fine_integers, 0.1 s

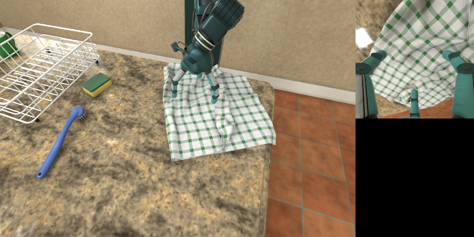R 535 131 62, -1 0 -100, -60 80 0, 133, tips 0 -76 152, 65 37 153, -65 37 152. Camera 988 247 498, -57 -24 -79, -34 94 -4
53531,13076,6210,9959,-29731,3,13309,0,-7557,15248,6451,3724,15260,-6451,3725,15242

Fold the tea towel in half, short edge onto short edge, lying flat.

53315,13755,5302,9568,-29858,2,14222,0,-8057,15248,6951,4024,15260,-6951,4025,15242
